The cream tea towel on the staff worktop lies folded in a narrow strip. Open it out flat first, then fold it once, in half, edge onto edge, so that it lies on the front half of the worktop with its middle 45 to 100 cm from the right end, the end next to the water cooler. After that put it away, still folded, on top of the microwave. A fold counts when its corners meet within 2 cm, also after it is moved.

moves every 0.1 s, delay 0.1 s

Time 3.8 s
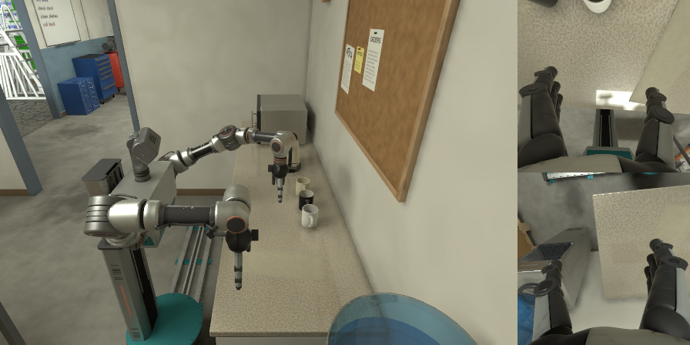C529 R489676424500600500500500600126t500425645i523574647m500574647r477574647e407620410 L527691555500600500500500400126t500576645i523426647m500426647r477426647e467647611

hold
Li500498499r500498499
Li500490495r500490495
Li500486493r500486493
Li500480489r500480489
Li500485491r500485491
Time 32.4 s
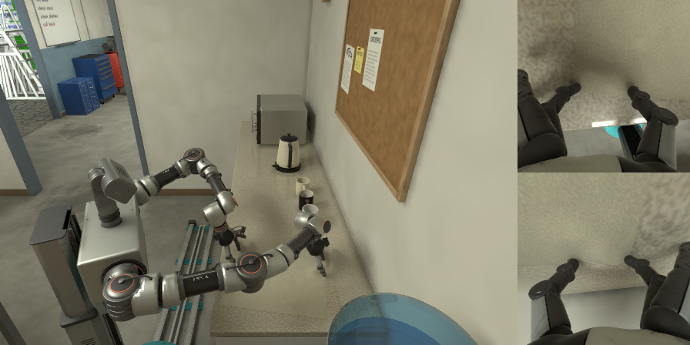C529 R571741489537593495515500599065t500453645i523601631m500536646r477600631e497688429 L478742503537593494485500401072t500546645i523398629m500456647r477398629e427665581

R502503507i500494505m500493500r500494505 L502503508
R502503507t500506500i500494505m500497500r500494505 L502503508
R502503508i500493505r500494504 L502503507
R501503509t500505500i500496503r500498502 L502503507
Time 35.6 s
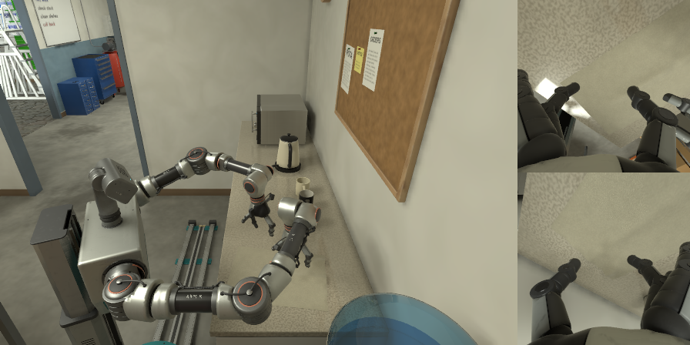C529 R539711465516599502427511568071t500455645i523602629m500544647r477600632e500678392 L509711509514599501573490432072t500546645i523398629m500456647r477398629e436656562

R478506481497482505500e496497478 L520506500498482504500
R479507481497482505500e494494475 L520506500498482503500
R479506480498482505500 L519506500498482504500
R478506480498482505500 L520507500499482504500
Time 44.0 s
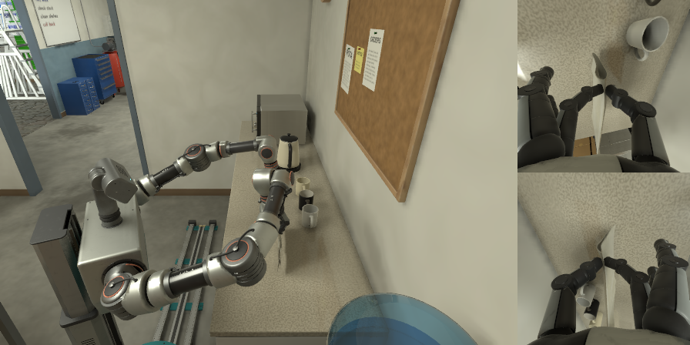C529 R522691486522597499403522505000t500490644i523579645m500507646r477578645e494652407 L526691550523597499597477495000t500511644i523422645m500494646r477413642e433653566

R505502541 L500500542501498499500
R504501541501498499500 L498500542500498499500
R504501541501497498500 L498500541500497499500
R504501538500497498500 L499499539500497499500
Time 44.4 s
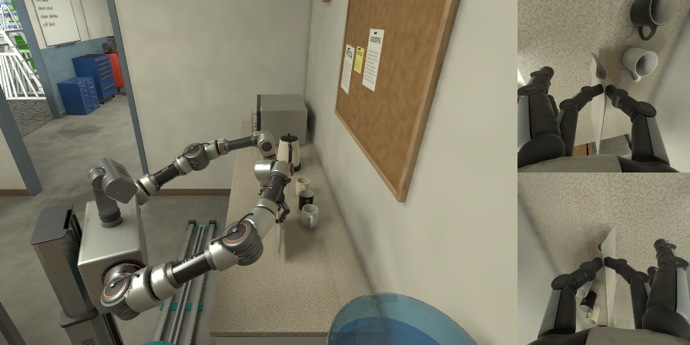C529 R524691502523597499403523502000t500490644i523579645m500507646r477578645e492652421 L525691566524597499597476498000t500511644i523422645m500494646r477413642e431654570

R504501532500498499500 L500499532501498499500
R503501522 L500500522
R502502510 L500500510501499500500
hold
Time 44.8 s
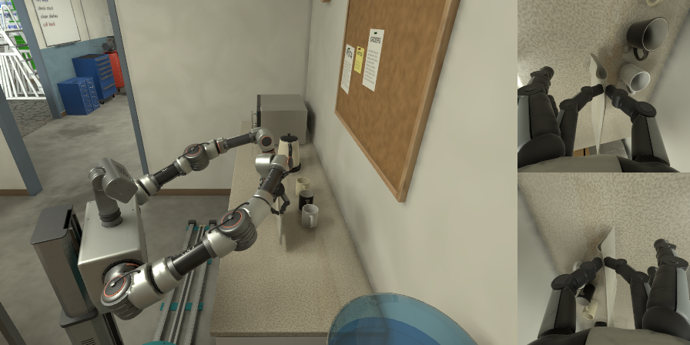C529 R525691514524597499403524500000t500490644i523579645m500507646r477578645e488653436 L525691578525597500597475500000t500511644i523422645m500494646r477413642e430656572

hold
hold
R500500500
R500500500500499500500
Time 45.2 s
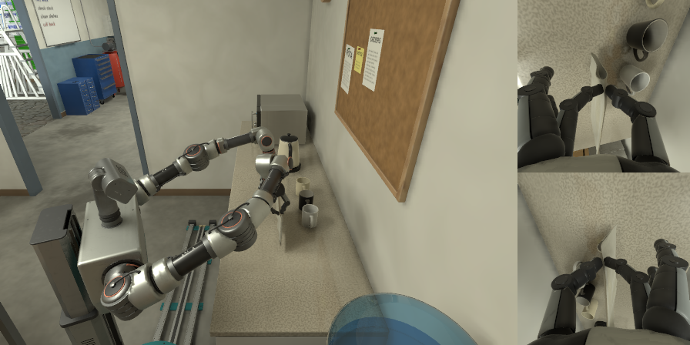C529 R525691514525597500403525500000t500490644i523579645m500507646r477578645e487653437 L525691578525597501597475500000t500511644i523422645m500494646r477413642e430656572

hold
L500500500
R498504500 L498504500
R495512500 L494512500
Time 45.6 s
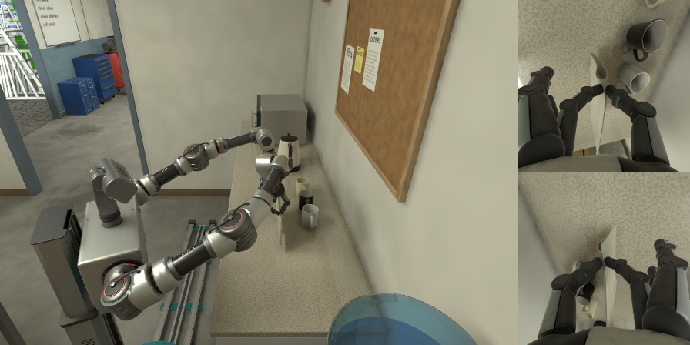C529 R525692514525597500403525499000t500490644i523579645m500507646r477578645e488653437 L525691578525597501597475500000t500511644i523422645m500494646r477413641e430656572

R489517500 L488518501
R482518500500500501500 L482519501499500501500
R476518500500500502500 L476517500499500502500
R472517500500500502500 L471516500500500502500
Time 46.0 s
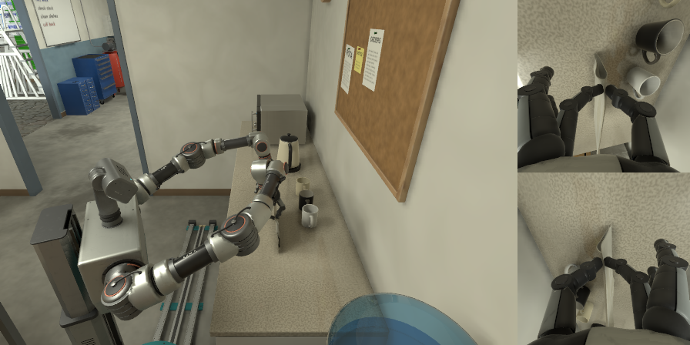C529 R518700514524597500403524499000t500490644i523579645m500507646r477578645e490656433 L518700578524597501597476500000t500511644i523422645m500494646r477413641e422657583

R469517500500500503500 L468517500500500503500
R467519500500500504500 L467520501499500504500
R467523500500500505500 L468523501499500504500
R468527500500500505500 L468526500500500505500e478504518
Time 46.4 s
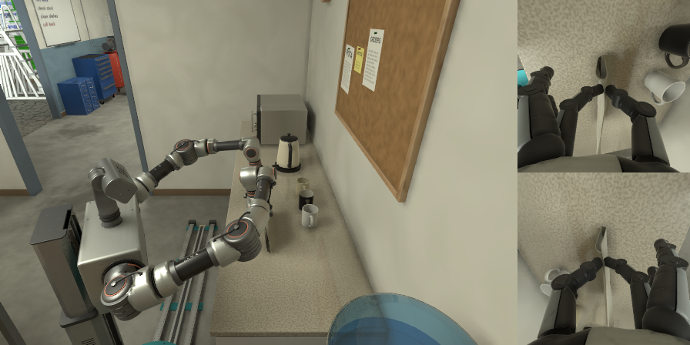C529 R505707514520598501402520499000t500490644i523579645m500507646r477578645e491658432 L505707578520598501598480501000t500511644i523422645m500494646r477413641e414659592

R470528499499500505500 L469528500500500506500e481505515
R473528499499500506500 L472528500500500506500e486508512
R475527500500500506500 L475527501499500506500e487509511
R477526500500500506500 L477527501499500506500
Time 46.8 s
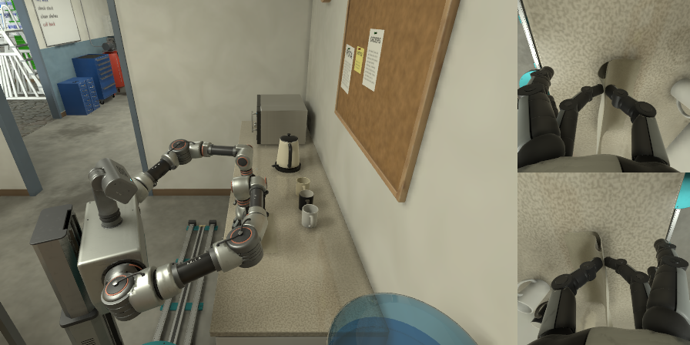C529 R492719514513599500401513499000t500490644i523579645m500507646r477578645e493665432 L492719578513599501599487501000t500511644i523422645m500494646r477413641e406661599

R478525500500500505500 L478525500500500505500
R479524500500500505500 L479524500500500505500
R480523499500500505500 L480522501500500505500
R481521500500500504500 L481522501500500505500
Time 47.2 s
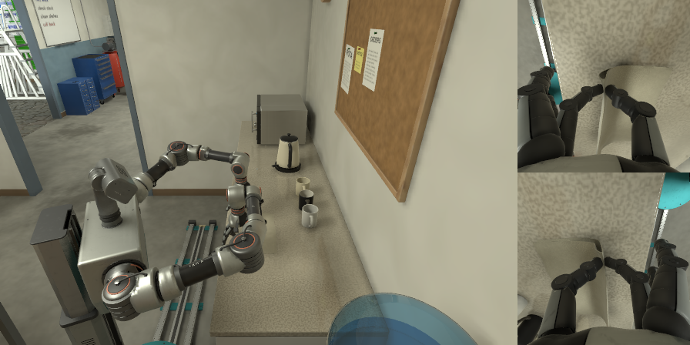C529 R483730514506600500400506499000t500490644i523579645m500507646r477578645e494672432 L483730578506600501600494501000t500511644i523422645m500494646r477413641e401665603

R483519500500500504500 L482520500500500504500
R484518500500500503500 L483518500500500503500
R485515500500500502500 L485515500
R486511499 L486511501
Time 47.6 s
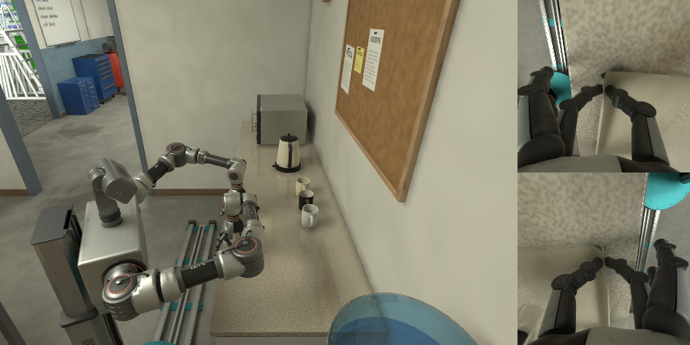C529 R475738514501600500400501499000t500490644i523579645m500507646r477578645e495677434 L475738578501600501600499501000t500511644i523422645m500494647r477413641e398668605

R490507499 L490507501
hold
hold
L501500500
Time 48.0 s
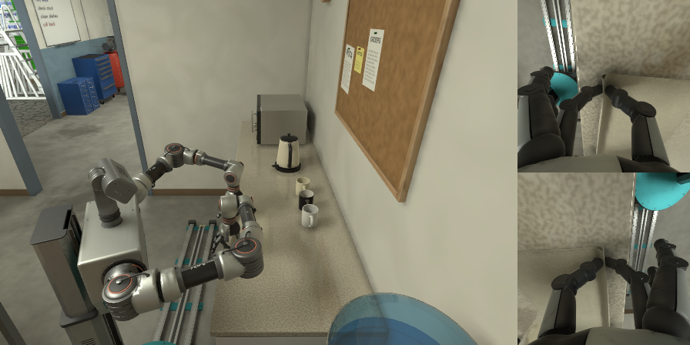C529 R472741514500600500400500499000t500490643i523579645m500507646r477578645e495679434 L472741578501600501600499500000t500511644i523422645m500494647r477413641e395670607

hold
Rt500520489i500502499m500467478r500502499 L500500500499500500500t500478488i500498499m500534476r500496497
Rt500502497i500511494m500489492r500512494 Lt500496496i500489495m500512491
Rt500481501i500515491m500517500r500520488 Lt500518500i500483490m500483499r500489492
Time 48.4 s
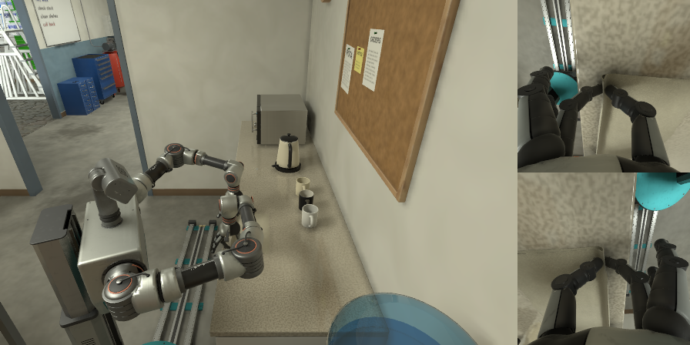C529 R472741514500600500400500499000t500490643i523580645m500507646r477579645e495679434 L472741578501600500600499501000t500511644i523421644m500493647r477413641e395670607

Rt500474502i500519487m500528501r500518488 Lt500526501i500483489m500472500
Rt500473502i500515489m500531502r500514489 Lt500527502i500487491m500468502
Rt500484501m500518501 Lt500516501i500490493m500482501
Rt500493500m500506500 Lt500507500r500496496
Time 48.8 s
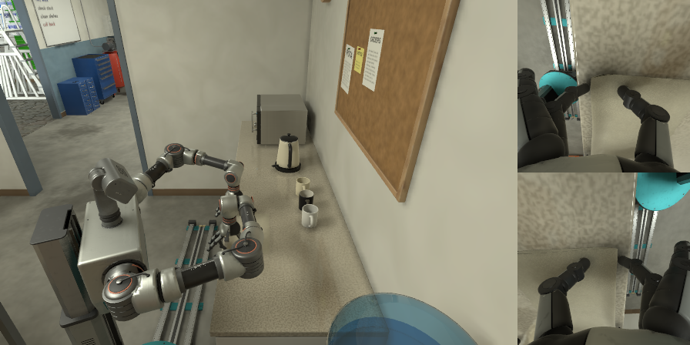C529 R472741514500600500400500499048t500467645i523600631m500532647r477600632e495679434 L472741578501600500600499501048t500533645i523401632m500467647r477403634e395670607

Lt500502500r500496496
Li500498498
R499500500 L499500500m500501500r500495495
R497500500 L498500500
R496500500 L497500500
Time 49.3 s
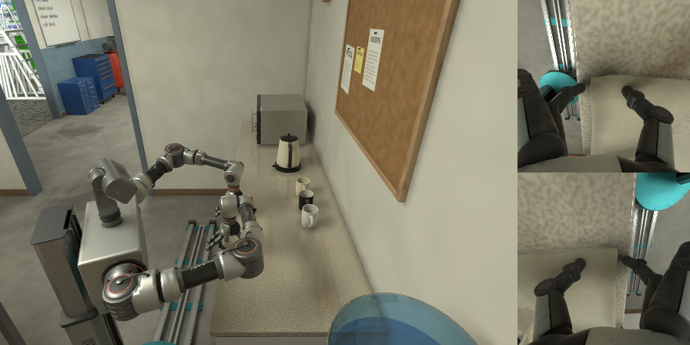C529 R472741514500600500400500499054t500463645i523603629m500535647r477602629e495679434 L472741578501600500600499500055t500537645i523399631m500464647r477403634e395670607

R497500501 L496500500
R497500500 L496500500
R497497500500500501500 L498496500500500501500
R499491500500500502500 L499491500500500503500
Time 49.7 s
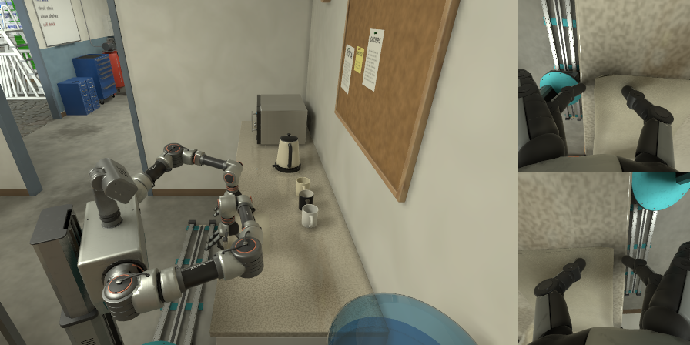C529 R470741514500600500400500499054t500463645i523603629m500535647r477602629e495679435 L470741578501600500600499500054t500537645i523399631m500465647r477403634e393670608

R501485500500500504500 L501485500500500504500
R502480500500500505500 L502480500500500505500
R502479500500500505500 L502478500500500505500
R502481500500500505500 L501480500500500505500e508488493
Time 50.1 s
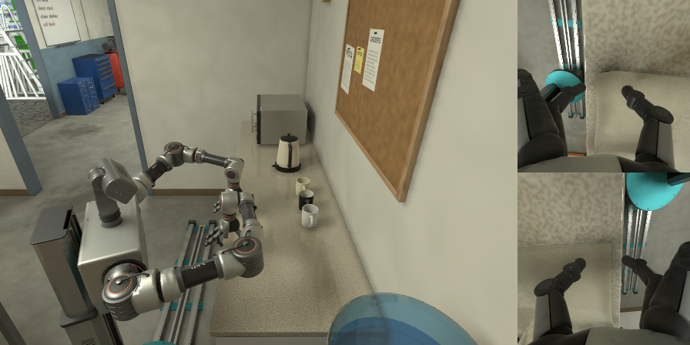C529 R470735514495600500400495499054t500463645i523603629m500535647r477602629e495678434 L470735578495600500600505500054t500537645i523399631m500465647r477402634e395668606

R501486500 L501487500500500504500
L501494500
R500499500 L500499500
hold
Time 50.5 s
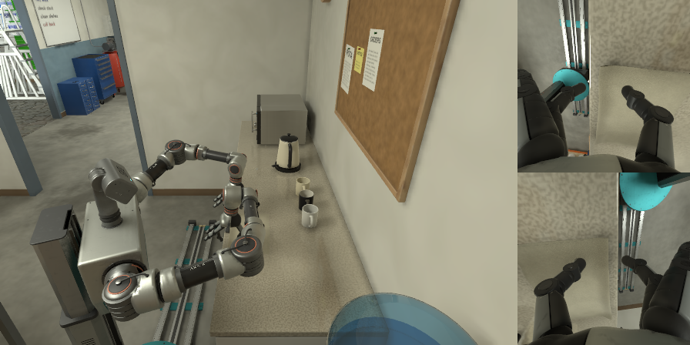C529 R471729514491600500400491499054t500463645i523603629m500535647r477602629e495676433 L471729578490599500599510501054t500537645i523399631m500465647r477402634e398664604

R500500500500500501500
hold
R501500500500500500500
R499505501500501501500 L499506500500501501500
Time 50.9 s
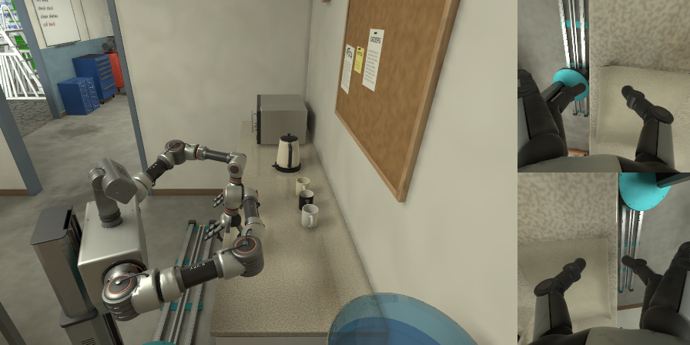C529 R471729514490599500401490499054t500463645i523603629m500535647r477602629e495676433 L470729578490600500600510501054t500537645i523399631m500465647r477402634e398664604

R495515502500501504500e501508500 L497515500500501504500
R494521503500501505500 L497521500500501505500
R496522503500501503500 L499522499500501503500
R498519502500501502500 L499519499500501502500
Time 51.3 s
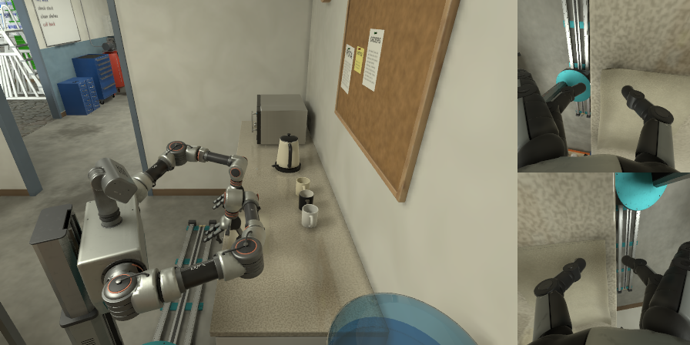C529 R469734515486599500401486501054t500463645i523603629m500535647r477602629e495679434 L469734578486599500599514499054t500537645i523399631m500465647r477402634e400666604

R499514500 L499514500
R498508499 L498509500
R496504499 L496504500
R494504500 L493504501
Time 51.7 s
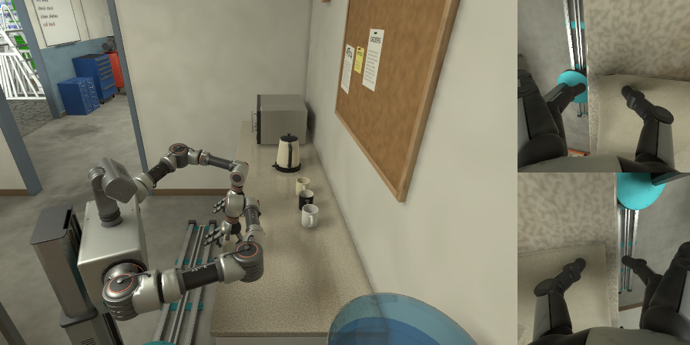C529 R468740515484599500401484501055t500463645i523603629m500535647r477602629e495683434 L469740577485599500599515498054t500537645i523399631m500465647r477402634e400669604

R494504501t500501500 L492504502
R493504501500499501500 L492504501500499501500t500499500
R492504501 L492503501
R492504500 L491503501
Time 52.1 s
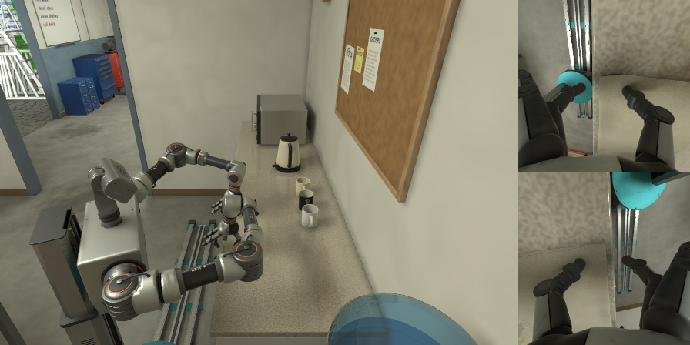C529 R465740515485599500401485501055t500463645i523603629m500535647r477602629e495683435 L466740577485599500599515499054t500537645i523399631m500465647r477402634e397669606

R491503500 L490503501
R490503501 L490503501
R490503501 L490503501t500499501
R491503500500499501500t500501501 L490503501500499501500
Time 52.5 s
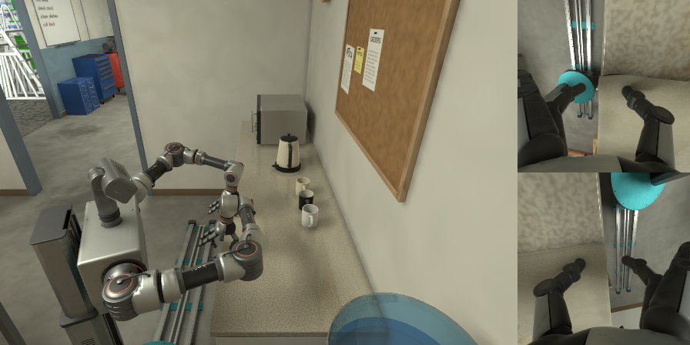C529 R462740515485599501401485501054t500463645i523603629m500535647r477602629e495682435 L462740577485599500599515499054t500537645i523399631m500465647r477402634e395669607

R492503500 L490503501
R493503500499499500500 L492503501500500500500
R496503500499500498500 L496503501500500498500t500498500
R498503501500500496500 L498503501500500496500
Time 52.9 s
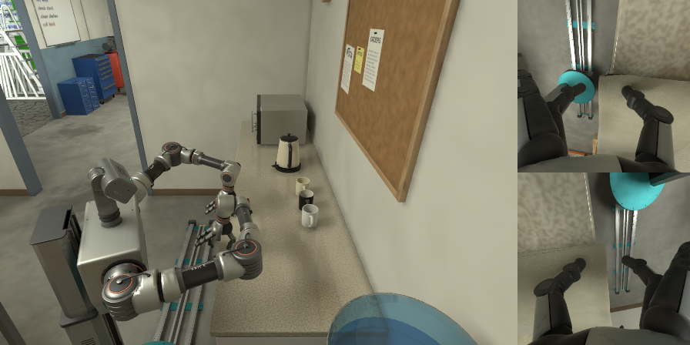C529 R459740515486599500401486500054t500463645i523603629m500535647r477602629e494682437 L459740577487599500599513500054t500537645i523399631m500465647r477402634e391669608

R498503501500500494500 L498503501500500494500
R498502500500500492500t500501500 L498502501500500492500
R497501500500500490500 L497501501500500491500
R497501500500500489500 L497501501500500489500
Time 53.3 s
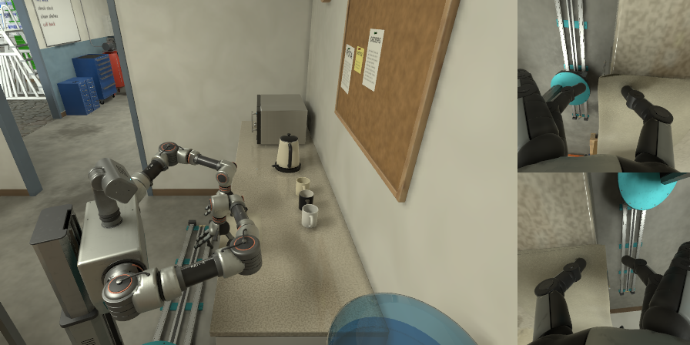C529 R459741515496600500400496500054t500464645i523603629m500535647r477602629e493679438 L458741578496600500600504500053t500536645i523399631m500465647r477402634e385670611

R497503500499500487500 L498502500500500486500t500501500
R498504500499500485500t500499500 L498504500500500485500t500501500
R498505500500500485500 L497505500499500485500
R498505501500499485500 L497506500499500485500
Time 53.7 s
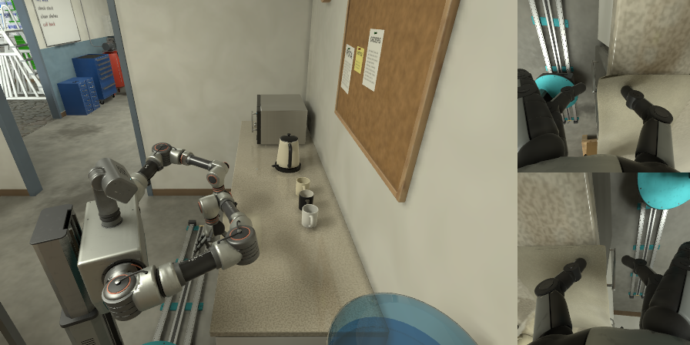C529 R458742515516599500401516500054t500464645i523603629m500535647r477602629e490673444 L458742578516599501599484500053t500536645i523399631m500465647r477402634e375672614

R498506500500499485500 L498506500500500485500
R498505500500500485500 L499505500500500485500
R499505500500501485500 L499505500500500485500
R505504500500500488500 L505505500500500488500e487505501
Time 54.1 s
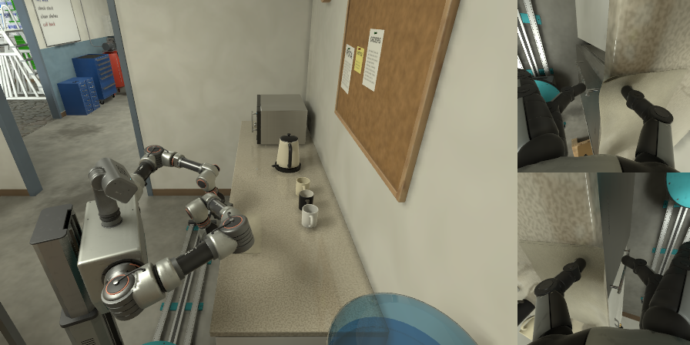C529 R458744515537593500407537500054t500463645i523603629m500535647r477602629e485668452 L457744578537593501593463500053t500536645i523399631m500465647r477402634e363677616

R514503500500500494500 L514503500499500493500e504497499
R517502499500500498500 L517501499e512498499
R510501499 L510500499500500500500e509501499
Le502500500
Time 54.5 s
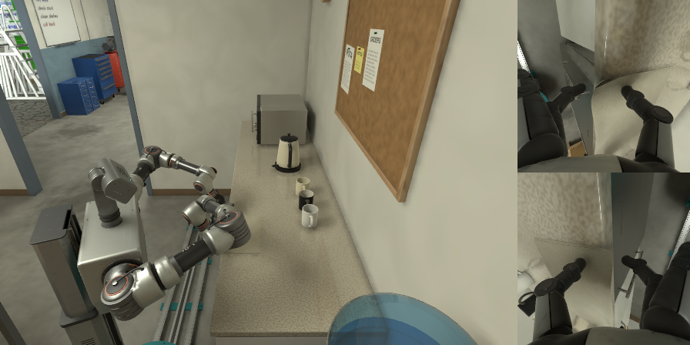C529 R463745515548588500412548500054t500463645i523603629m500535647r477602629e483666453 L463745577548588500588452500053t500536645i523399631m500465647r477402634e363677616

hold
hold
hold
hold
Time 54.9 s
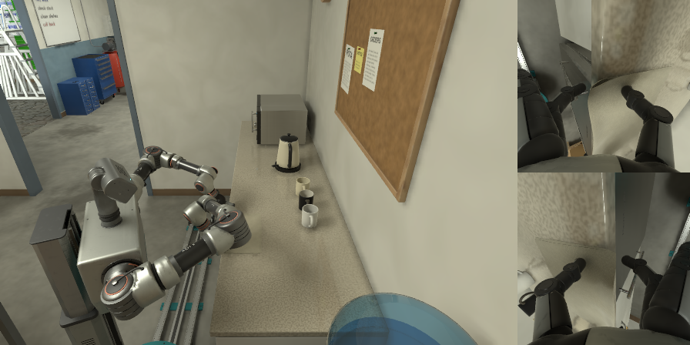C529 R462745515548588500412548500054t500463645i523603629m500535647r477602629e483666453 L462745578548588500588452500053t500536645i523399631m500465647r477402634e363677616

R501500500 L501500500
R501500500 L501500500
hold
hold
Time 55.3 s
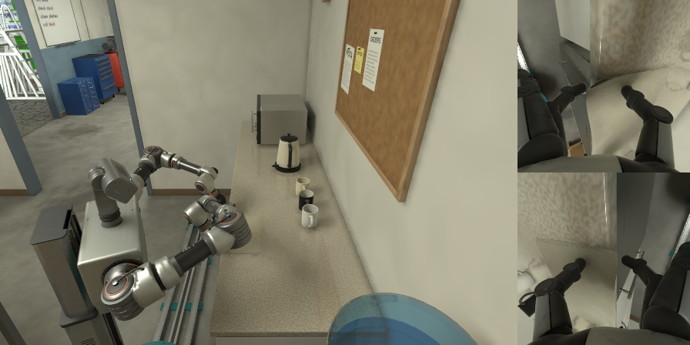C529 R463745515548588500412548500054t500463645i523603629m500535647r477602629e483666453 L463745578548588500588452500053t500536645i523399631m500465647r477402634e363677616

hold
R499499500t500503500m500497500 L499500500t500497500i500498498m500503500
R498499500t500505500m500495500 L498499500t500495500m500505500
R498499500t500505500m500495500 L498498500t500495500m500505500
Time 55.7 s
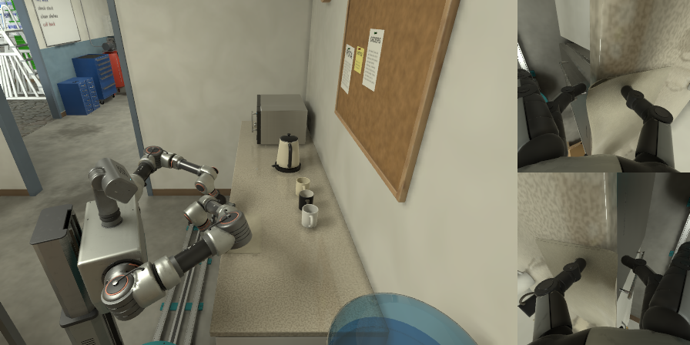C529 R463745515548588501412548500052t500464645i523603629m500534647r477602629e483666453 L463745578548588500588452500051t500535645i523399631m500466647r477402634e363677616

R498498500t500505500m500495500 L499498500t500495500i500498498m500505500
Rt500506500m500495500 L499498500t500495500m500505500
R499498500t500506500m500495500 L498499500t500495500m500505500
R498498500t500506500m500495500 L498499500t500495500m500505500
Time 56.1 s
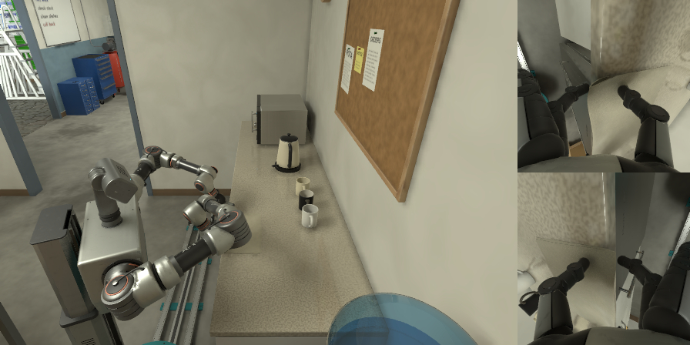C529 R462744515548588501412548500040t500470645i523603629m500528647r477602629e483665453 L462744578548588500588452500040t500530645i523400631m500472647r477402634e362677616

Rt500506500m500495500 L498498500t500494500m500505500
R498499500t500506500m500495500 Lt500494500m500505500
Rt500506500m500495500 L499499500t500495500m500505500
R499498500t500506500m500495500 L498499500t500495500m500505500
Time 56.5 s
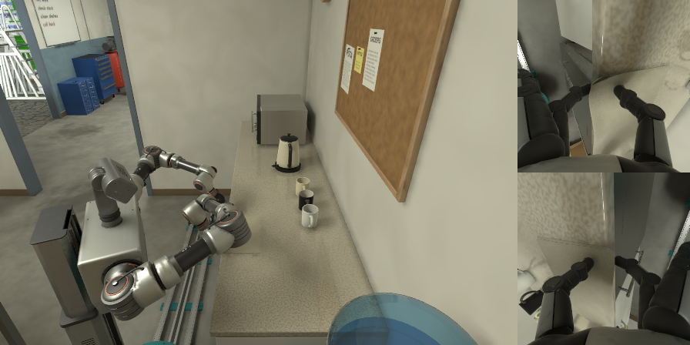C529 R461744515548588501412548500026t500477645i523603629m500521647r477602629e482665454 L461744578548588500588452500026t500523645i523400631m500479647r477402634e361677616

R498498500t500506500m500495500 L498498500t500495500m500505500
Rt500506500m500495500 L498498500t500495500m500505500
R498499500t500506500m500495500 Lt500495500m500505500
R498498500t500506500m500495500 L499499500t500495500m500505500
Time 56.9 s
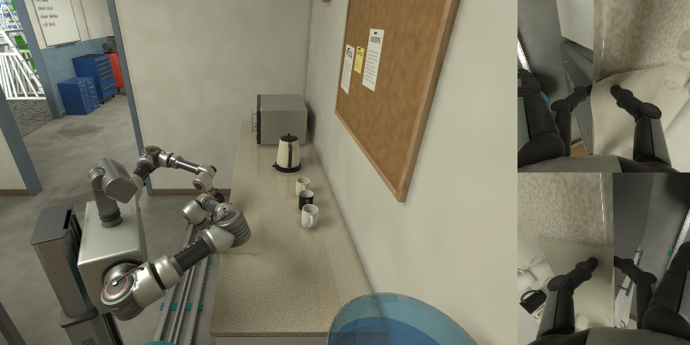C529 R461743515548588501412548500014t500484645i523603629m500516647r477602629e482665454 L461743578548588500588452500015t500518645i523400631m500485647r477402634e360677616

Rt500506500m500494500 L498498500t500495500m500505500
R499499500t500506500m500494500 L498498500t500495500m500505500
R498498500t500506500m500494500 L498499500t500495500m500505500
R498498500t500506500m500494500 L499499500t500495500m500505500
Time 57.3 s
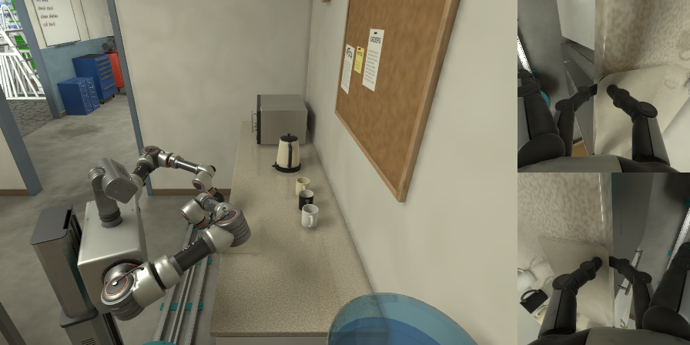C529 R460742515548588500412548500003t500489645i523603629m500510647r477602629e482664454 L460742578548588500588452500006t500513645i523400631m500489647r477402634e360677616

R499499500t500506499m500494499 L499498500t500495500m500506500
R499499500t500507499m500492499 Lt500494500m500506500
Rt500508496m500489495 Lt500494499m500507499
R500500500t500519490i500497502m500473485r500495504 Lt500497499m500505498
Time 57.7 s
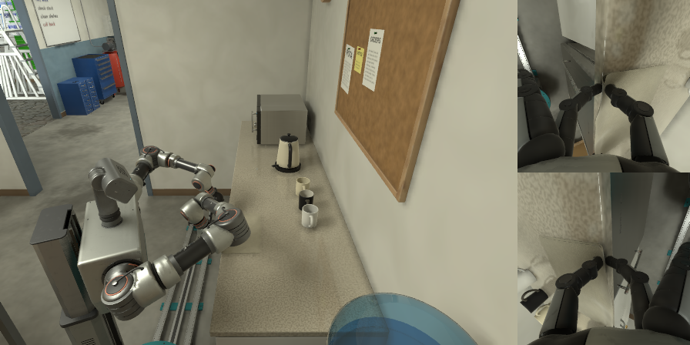C529 R459742515548588500412548500001t500491647i523603629m500509649r477602629e482664454 L459742577548588500588452500001t500510646i523400631m500491649r477402634e359677616

Rt500528483i500494505m500460473r500494505 Lt500491496i500499499m500514494r500496497
Rt500531480i500494505m500457468r500494505 Li500500499r500497498
Rt500531481i500494505m500457469r500494505 Lt500490496i500501500m500515494r500499499
Ri500494505r500494505 L499500501i500501500m500516493
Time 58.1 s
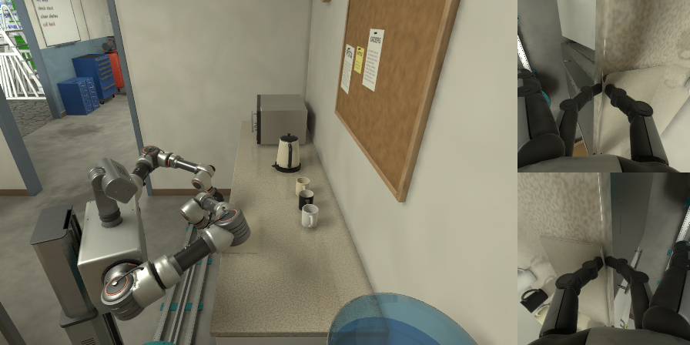C529 R460742515548588500412548500000t500492646i523597634m500509648r477597634e482664454 L459742578548588500588452500001t500510646i523402633m500492648r477400632e359677616

R499499500i500493505r500493505 Lt500488495i500499499m500517492r500501501
Ri500494504r500493504 Li500498498m500518491
Rr500494504 Lt500487494i500498498m500520490
Ri500496503r500493504 Lt500486494m500521490r500501500
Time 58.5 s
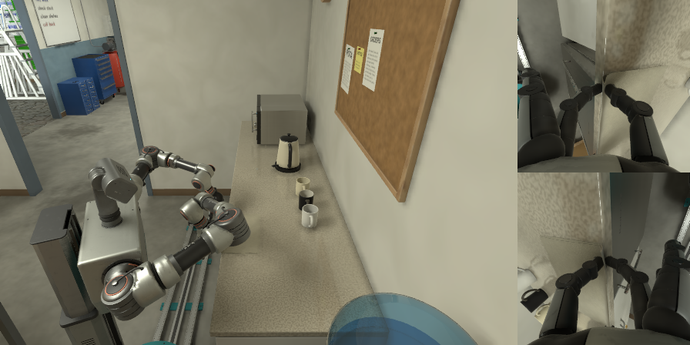C529 R459742515548588500412548500000t500492646i523589640m500509648r477588640e482664454 L459742578548588500588452500000t500510646i523406637m500492648r477402634e359677616

Ri500496503r500493504 Lt500485493i500497498m500522489r500501501
R501495500i500497502r500496502 L501495500500500501500t500484493m500523488r500501501
R504487500500500502500i500501499r500497501 L504486500500500502500t500484492i500497498m500524487r500504503
R506479500500500503500r500497501 L506478500500500503500t500483491m500526486r500502501
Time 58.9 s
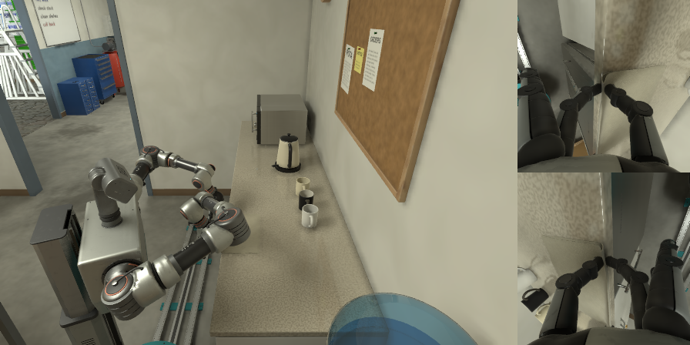C529 R460740515548588501412548500000t500492646i523585642m500509648r477582643e482663454 L459740578547588500588453500000t500510646i523405636m500492648r477403634e359677616

R508474499500500504500r500497501 L508474500500500504500t500482491m500527485
R509470499500500504500r500497501 L509470500500500504500t500481491i500501501m500528485r500502501e512484497
R511467499499500504500 L511466500500500504500t500481490m500529483r500505503
R513463500500500504500 L513463500501500504500t500480490m500530483r500506504
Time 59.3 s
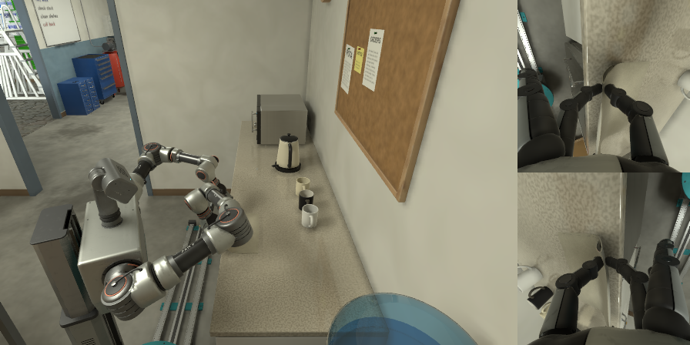C529 R463728515542591500409542500000t500492646i523584643m500509648r477578645e484659448 L463728578542591500591458500000t500510646i523405636m500492648r477407636e363672615

R516461500500500504500 L516462500500500504500t500479489i500501501m500531482r500505503
R520460500500500503500 L519460500500500503500m500532481r500504502
R522460500500500502500 L522459500500500502500t500478488i500502501m500533480r500503502
R523459499500500501500 L524459500500500502500t500477487m500534478r500502502e524478489
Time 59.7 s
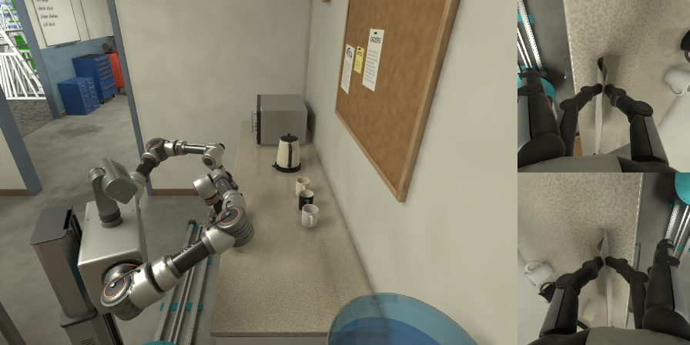C529 R471711515537593500407537500000t500492646i523584643m500509648r477578645e485653441 L470711578537593500593463500000t500510646i523406636m500492648r477413640e372665613

R524459499500500501500 L525459500t500476487i500501501m500535478r500502501
R528460500500500499500 L527461500501499498500t500476486i500504503m500536476r500503501
R532464501500500495500 L531464500501499495500t500475486m500537476
R537473503500499492500 L535473502500499493500t500474485i500502501m500538474r500502501
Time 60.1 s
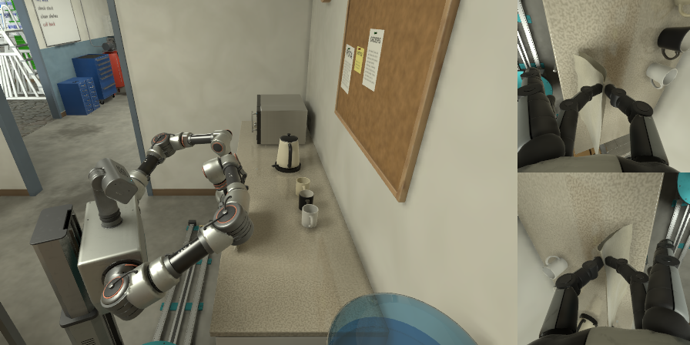C529 R482693515537593500407537499000t500492646i523584643m500509648r477578645e485646436 L482694578538593500593462500000t500510646i523409639m500492648r477416642e382656608

R542485506500497491500 L536484506500497492500m500539473r500502501
R546494509500496492500 L536494509501496492500t500473484i500501500m500540472
R547499511501495492500 L536499510501495492500t500472483i500504502m500541471r500502501
R546501511501494493500 L534501511501494492500t500471483i500505503m500542470r500502501e516498492
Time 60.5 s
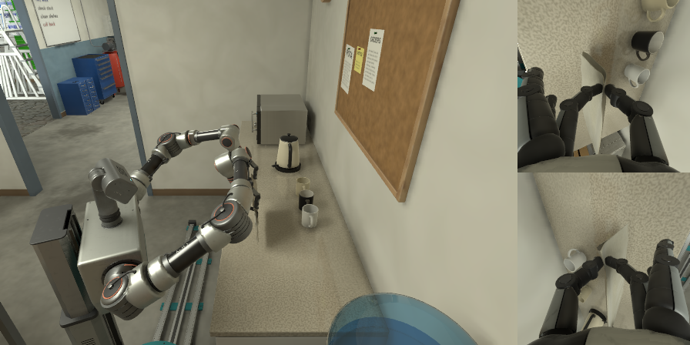C529 R501687518547588502412547496000t500492646i523584643m500509648r477578645e484643435 L497687581547588502588453504000t500509646i523411640m500492648r477418643e392654603

R545501511501494493500 L532500510501494493500t500471482i500506503m500543469r500503502
R539501510501495494500 L528500509501495494500i500505503m500543468
R531501508501496495500 L522501507500496495500i500505502r500502501
R520502506501497496500 L514500505500497496500i500504502r500502501
